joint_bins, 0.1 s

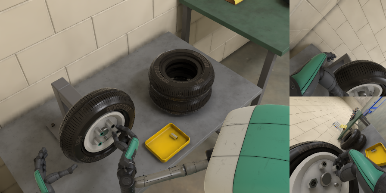R joints 38 4 -61 76 120 102 0, 581 -88 254, 99 -16 -1, -16 -99 0, 1, tips 8 38 122, 26 57 125, 5 52 123, -10 41 57, -22 42 51. L joints 29 13 -3 73 95 -44 10, 647 126 274, 19 -98 -1, -98 -19 1, 96, tips 15 21 118, 21 -115 119, 4 -115 120, -13 -116 117, -28 -113 96. Torso joints 268. Base. Camera 25 358 1208, 45 -50 -74, -77 -64 -4

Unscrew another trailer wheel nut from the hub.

134 135 112 123 117 129 101 0 129 129 128 128 128 128 128 127 128 128 128 128 128 128 128 128 128 128 128 128 128 128 255 128 128 128 128 128 128 128 128 128 128 128 128 128 128 128 128 128 128 128
